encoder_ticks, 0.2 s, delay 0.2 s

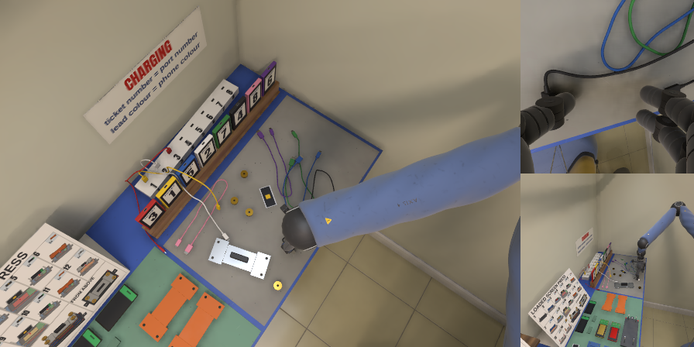R joints 30 122 -59 124 -67 7 -106, 245 -775 859, -19 -10 -98, -86 -46 21, 72, tips 0 -48 177, 15 46 178, -15 46 178. Torso joints 596. Base. Camera 428 -610 1880, -8 -35 -94, -98 19 1
2389,3438,1377,3458,1288,2124,839,72,0,-48,177,15,46,178,-15,46,178,596,0,0,2048

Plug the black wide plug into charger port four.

2453,3456,1360,3451,1310,2166,1049,72,0,-48,177,15,46,178,-15,46,178,596,0,0,2048
